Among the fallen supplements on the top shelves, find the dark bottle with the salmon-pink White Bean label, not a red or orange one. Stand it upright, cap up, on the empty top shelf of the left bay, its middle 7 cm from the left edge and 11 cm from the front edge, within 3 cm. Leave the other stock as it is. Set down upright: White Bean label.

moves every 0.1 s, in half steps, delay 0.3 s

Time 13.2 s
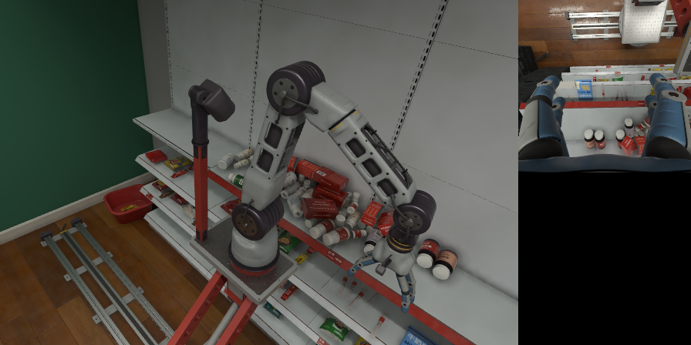C534 R594672386500600500426500567126t518426647i518574647m482574647r482426647e527562432

hold
Rt500504500i500496500m500496500r500504500
R502502501502502501500t500507500i500493500m500493500r500507500
R505504503504506500500t500510500i500491500m500491500r500509500
R509504505505510498500t500510500i500490500m500490500r500510500
R512506507507512499500t500508500i500490500m500490500r500510500
R517510507509516500500t500506500i500490500m500490500r500510500
R520512509512520500500t500505500i500491500m500491500r500509500
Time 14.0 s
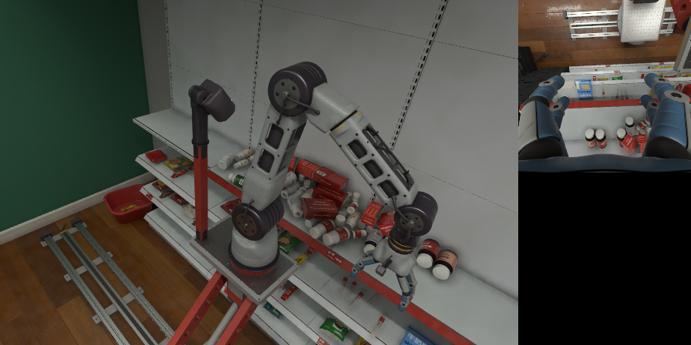C534 R595672386500600502428499569113t518436647i518565647m482565647r482435647e527563432

R523514512513522500500t500506500i500496500m500496500r500504500
R526516514517526502500t500503500i500500499m500500499r500500499
R531518515518528501500t500503501i500488500m500488500r500512500
R531518515520530502500t500497500i500499500m500499500r500501500
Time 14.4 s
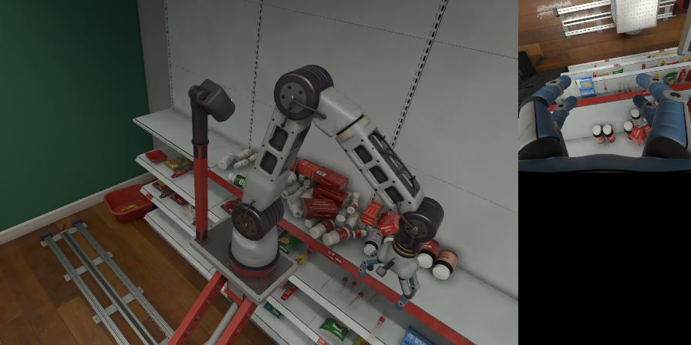C534 R599674388501600509437494578092t518445647i518553647m482553647r482447647e531563429

R530518516519530503500t500501499i500501500m500501500r500499500
R531518515518530505500t500502499i500504500m500504500r500496500
R530518516518530505500
R531520515520530504500
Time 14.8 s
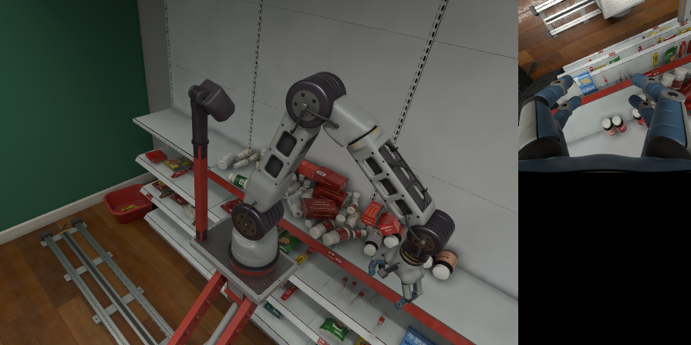C534 R605678392502598522455482587086t518446647i518548647m482548647r482452647e538565425

R530520516519530506500t500501500
R531520515519530506500
R533518515519530508500
R531520515519530508500
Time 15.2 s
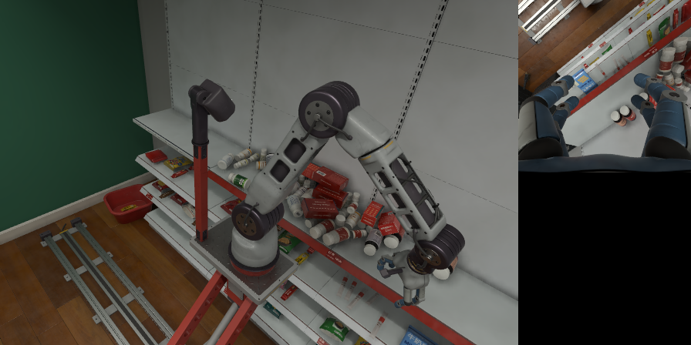C534 R611681395504594533473470591086t518449647i518551647m482551647r482449647e545568419

R532520517519530508500
R530518516520530509500
R530518516520530509500
R530518516519530511500
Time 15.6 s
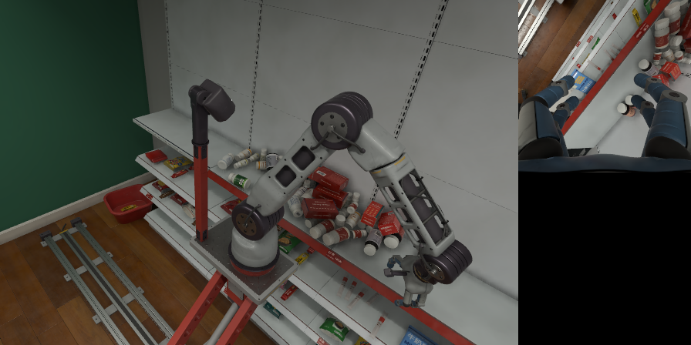C534 R618686399508589545498455589086t518449646i518551647m482551647r482449647e552572415

R530518516519528511500
R532518517519528511500
R532520517518528512500
R530520516520528513500
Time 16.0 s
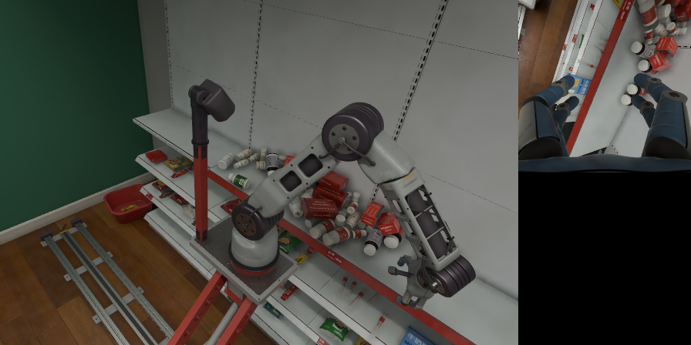C534 R624689403512583554518445581086t518449646i518551647m482551647r482449647e558576410

R528520515520528513500
R528518515520528513500
R530520516520528513500
R530520516520528513500
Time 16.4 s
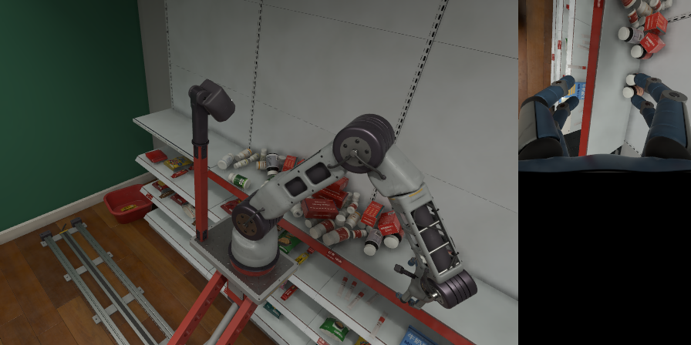C534 R632694407517575564542436565086t518449646i518551647m482551647r482449647e564581406

R530520516520528513500
R530520516519528515500
R530520516521526516500
R530518516521526516500
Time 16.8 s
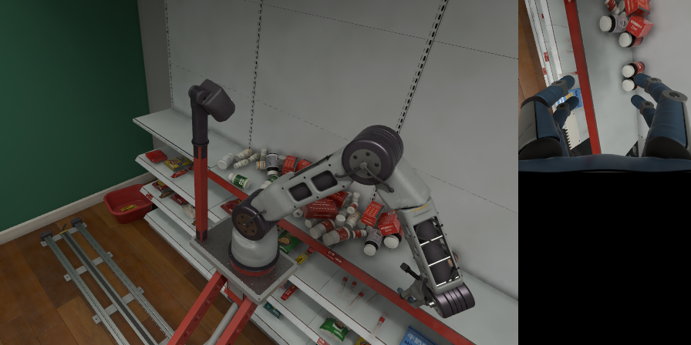C534 R638697411524568570560433545086t518449646i518551647m482551647r482449647e569585403

R530518516521526516500
R531518519522526514500
R532520517522526514500
R530520516521526516500
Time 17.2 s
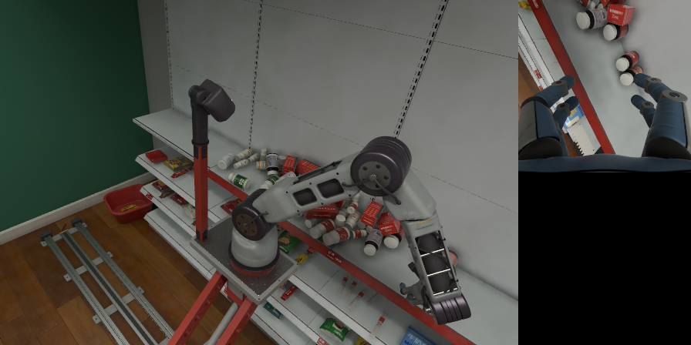C534 R644701414529561574573436524086t518449646i518551647m482551647r482449647e575591401

R530520516521526516500
R529520518523524517500
R529518518523524517500
R529518518523524517500
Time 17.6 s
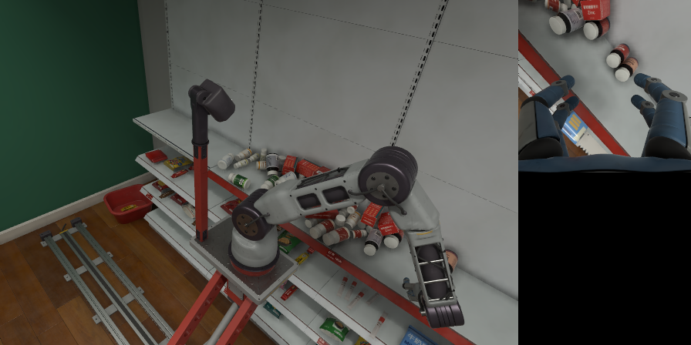C534 R652705418538552577583444497086t518449646i518551647m482551647r482449647e580596400

R529518518523524517500
R530520516523524517500
R530520516521524516500
R529520518521524516500
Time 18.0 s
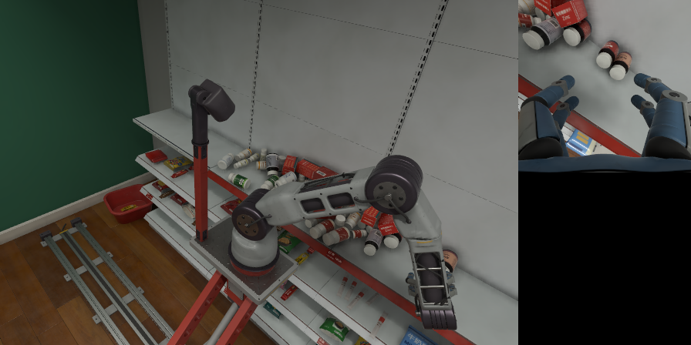C534 R658709422545544577587458474086t518449646i518551647m482551647r482449647e585601399

R528518520523524517500
R527518517523522517500
R527516517521520516500
R525514513518518512500
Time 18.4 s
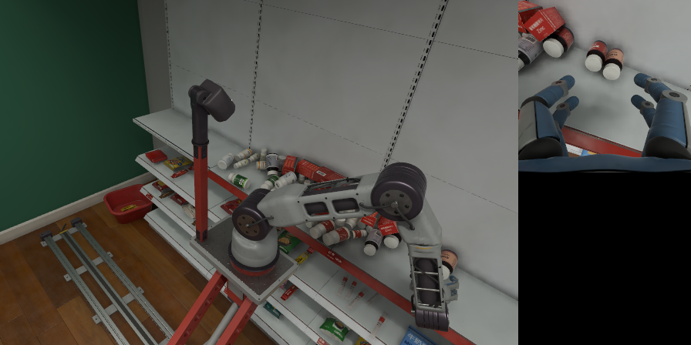C534 R665713425553538576585474453086t518449646i518551647m482551647r482449647e590606400

R519514511515516510500
R516512509513514509500
R513508509510510508500
R510506508507508504500
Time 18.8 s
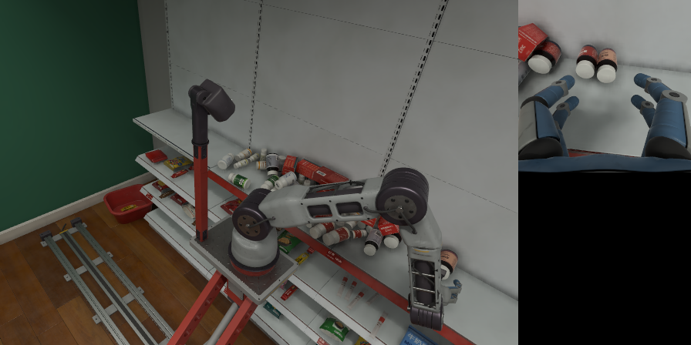C534 R671716428560533573579491439086t518449646i518551647m482551647r482449647e594611402

R505504503505506503500
R502502501
R502500501
hold
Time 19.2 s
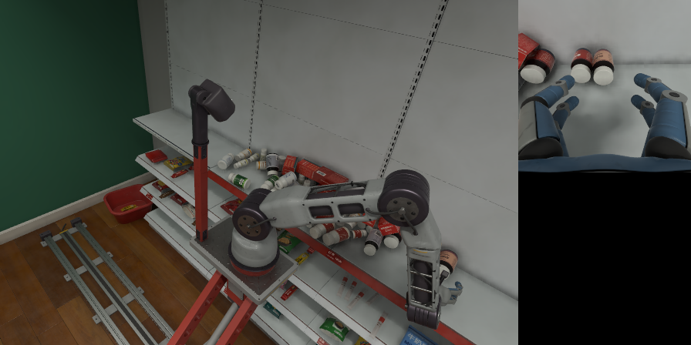C534 R673718430564531571574499433086t518449646i518551647m482551647r482449647e596613403

hold
hold
R503502504t500504500i500497500m500497500r500503500
R507506508t500507500i500493500m500493500r500507500
R514512517501500498500t500510500i500490500m500490500r500510500
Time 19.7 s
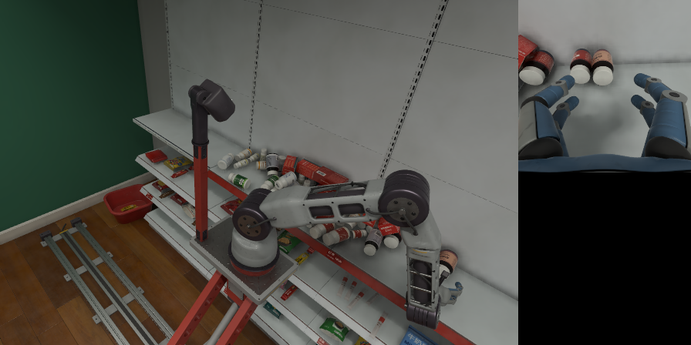C534 R673718430564531570574500433086t518449646i518551647m482551647r482449647e596613403

R518516521504500497500t500509500i500489500m500489500r500511500
R521520525t500506500i500490500m500490500r500510500
R522520526501500498500t500504500i500495500m500495500r500505500
R521520528502500496500t500501500i500499500m500499500r500501500
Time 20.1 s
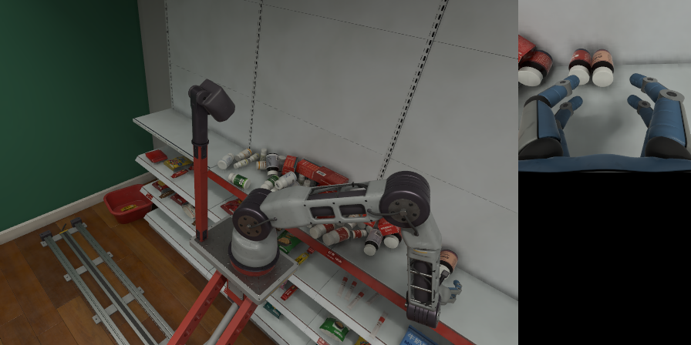C534 R676719433564530571574500433069t518458647i518543647m482543647r482457647e598614404

R521520525t500507499i500491498m500491498r500509498
R522518523503500499500t500501500i500498500m500498500r500502500
R521518525503500499500t500503500i500495500m500495500r500505500
R517514519t500499501i500503501m500503501r500497501
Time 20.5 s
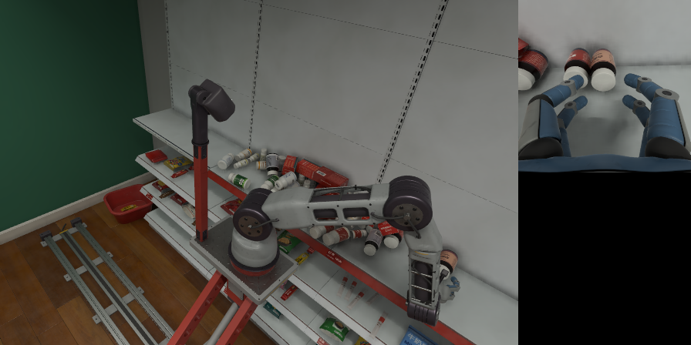C534 R680724438564528571574500433057t518463647i518536647m482536647r482464647e602620407

R509508512501500498500
R503504506t500499500r500497500
hold
hold
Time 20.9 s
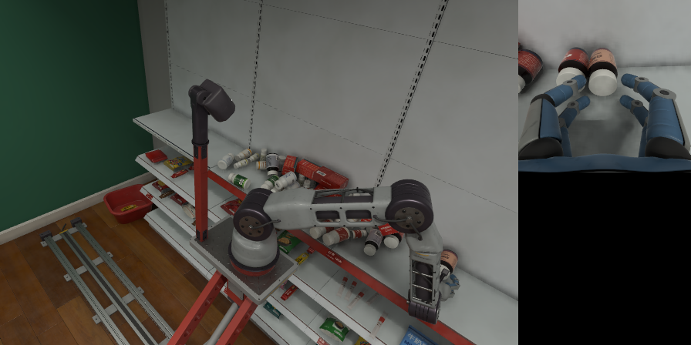C534 R684727442564526572574500433051t518466647i518533647m482533647r482467647e606624410

R501500498
hold
R502502501
R503502504
R506504506
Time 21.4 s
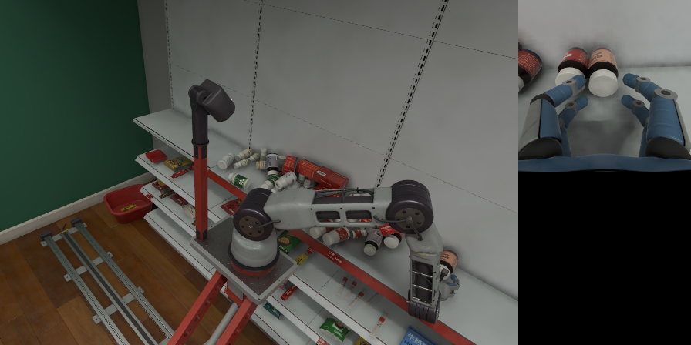C534 R684727443565526572574500433054t518465647i518534647m482534647r482465647e606625410

R506506506
R505508507
R505506507
R507506508
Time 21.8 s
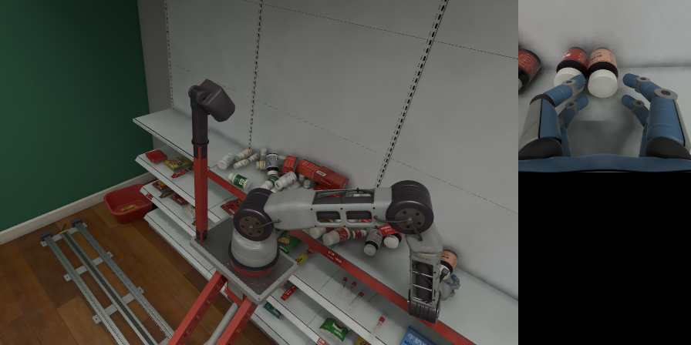C534 R685728443564526572574500433054t518465647i518534647m482534647r482465647e606626411

R507506508
R507506508
R508504507
R510504508
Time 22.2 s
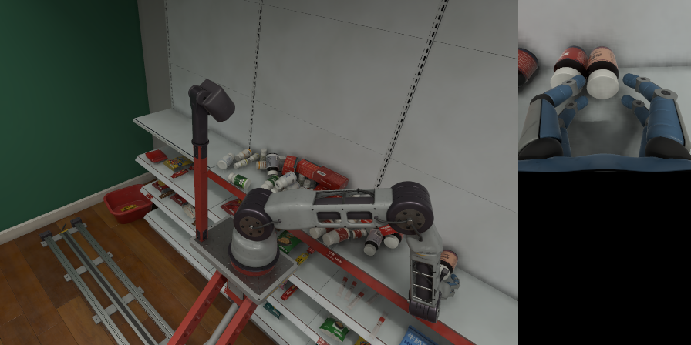C534 R687729445565526572574500433054t518465647i518534647m482534647r482465647e607627412

R509504509
R507504508
R507502508
R506502506
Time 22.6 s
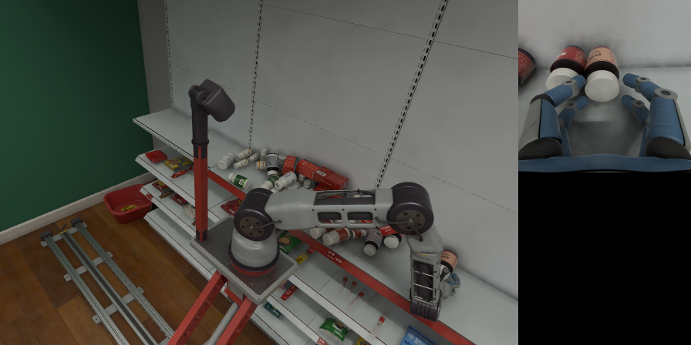C534 R688730447564526572574500433054t518465647i518534647m482534647r482465647e608629413

R504500505
hold
R502500501
hold
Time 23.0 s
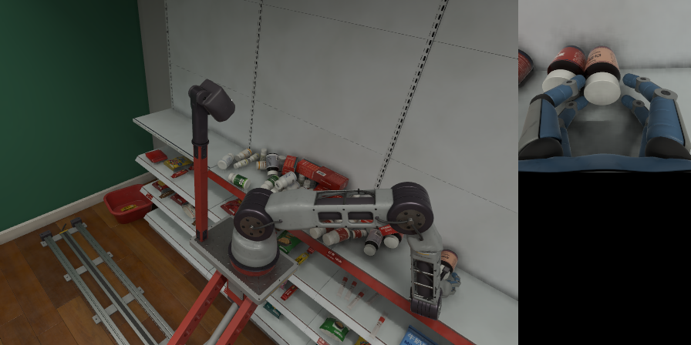C534 R690731448564526572574500433053t518465647i518534647m482534647r482465647e609629414

hold
hold
hold
Rt500501500i500498500m500498500r500502500
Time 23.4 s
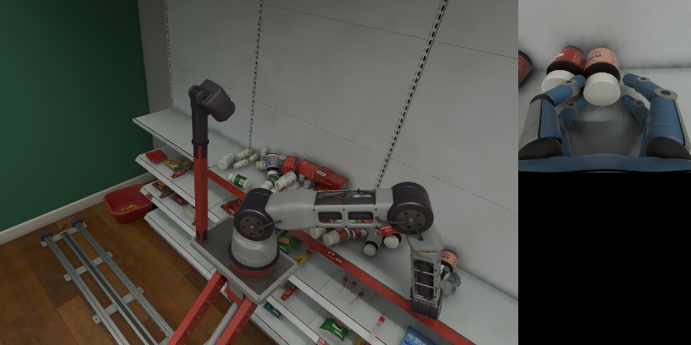C534 R690731449565526572574500433053t518465647i518534647m482534647r482465647e609629415

Rt500505500i500495500m500495500r500505500
Ri500494500m500494500r500505500
Rt500505500i500494500m500494500r500505500
Rt500505500i500494500m500494500r500505500
Rt500502500i500499500m500494500r500505500
Rt500499500m500499500r500505500
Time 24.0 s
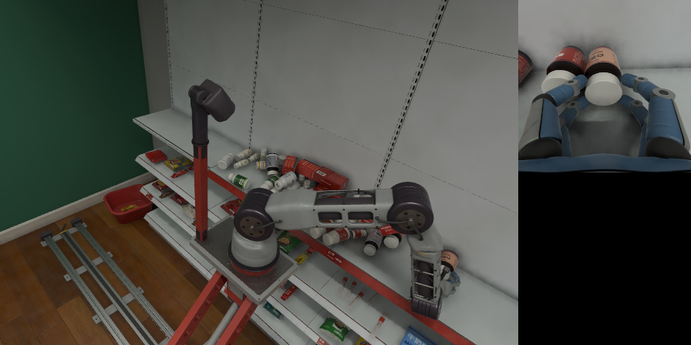C534 R690731449565526572574500433046t518469647i518531647m482531647r482469647e609629415

Rt500509498i500486496m500488496r500512497
Rt500518495i500474491m500476491r500522492
Rt500520494i500472490m500473490r500526490
hold
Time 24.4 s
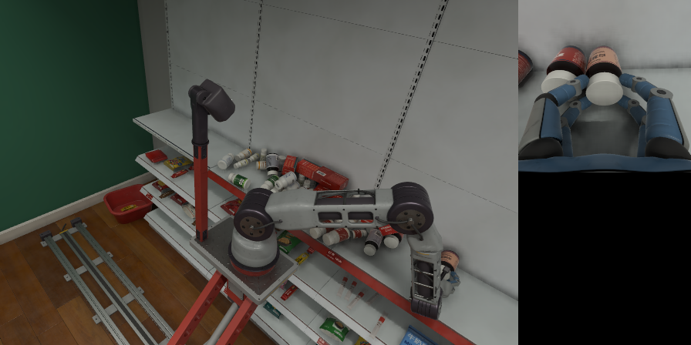C534 R690731449565526572574500433043t518470647i518529647m482527647r482472647e609629415

Rm500475491
hold
hold
R499498497
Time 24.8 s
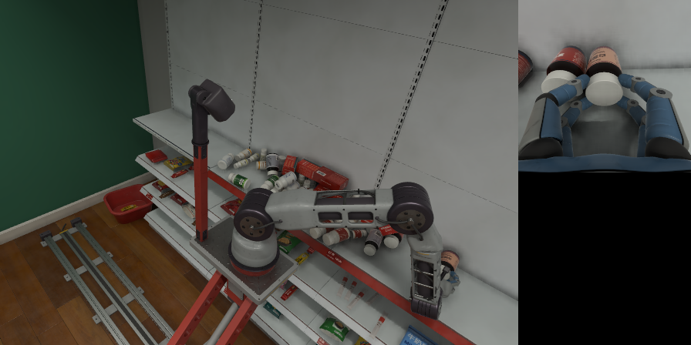C534 R690731449565526572574500433039t519472646i518527646m482525646r482474646e609630415

R498494495
R499486490
R498480487
R497470485497500501500
R493464483495500504500
R492460482494500506500t499521492i500470488m500472489r500528489
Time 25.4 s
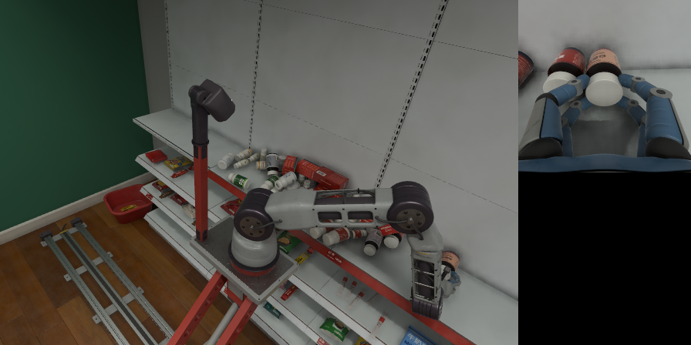C534 R690729447565526572574500433039t519472646i518527646m482525646r482474646e609629414

R493460485492500507500t499523491i500466486m500469487r500531487
R493460487492500507500t499526490i500463484m500466485r500534485
R494462490491500509500
R495468493491500509500
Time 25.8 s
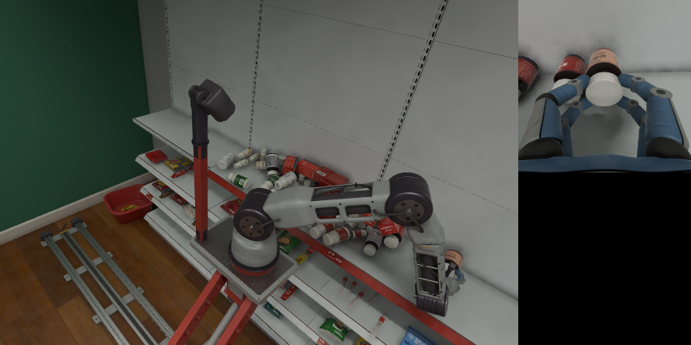C534 R688722443564531571574500433038t519473646i518527646m482525646r482475646e605621413

R496472495492500507500
R498482499494500506500
R500488500
R499496502499500502500
